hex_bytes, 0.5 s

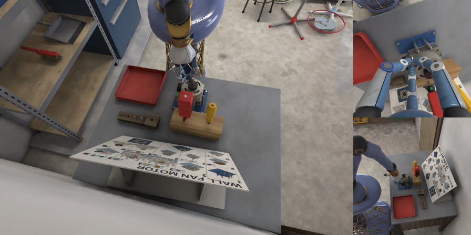R 5 579 455, 8 98 -17, 52 -19 -83, 6, tips 0 -10 147, 10 6 147, -10 6 147. Base. Camera 688, -4 90 43, 100 5 0

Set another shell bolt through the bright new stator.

800800800800800800E8E8007B480282F81B8077D1813807800800800
